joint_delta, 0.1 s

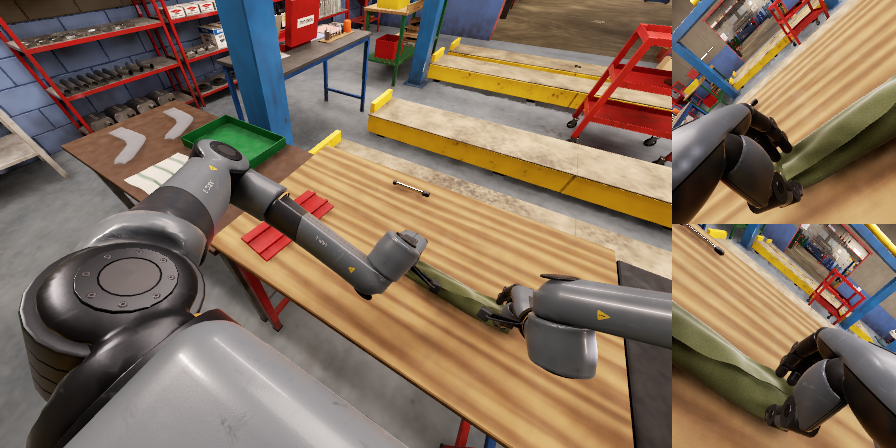R joints 99 63 -122 123 -151 54 -64, 495 -174 63, 12 0 -99, 99 -8 12, 35, tips 17 21 123, 26 72 125, 6 72 125, -15 72 121. L joints 61 54 -96 122 12 -69 102, 512 57 60, 12 1 -99, -99 7 -11, 34, tips 17 -21 123, 26 -72 124, 6 -72 124, -13 -40 67. Torso joints 751. Base. Camera 117 40 622, 55 34 -76, 52 -85 0

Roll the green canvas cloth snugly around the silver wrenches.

R500500500499501499500499t500500500i500499500m500500500r500500500 L500500500499501500500501t500499500i500500501r500500500
